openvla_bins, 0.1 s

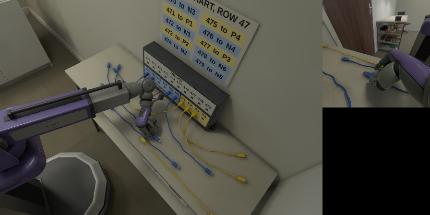R -38 125 931, 46 78 42, -63 62 -46, 9, tips 15 28 122, 15 67 123, 7 36 87, -8 32 78, -18 32 70. Base. Camera 873, 5 -56 -82

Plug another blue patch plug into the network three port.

130 132 131 128 128 128 17 128 129 128 128 127 128 128 128 128 128 128 128 128 128 128 128 128 128
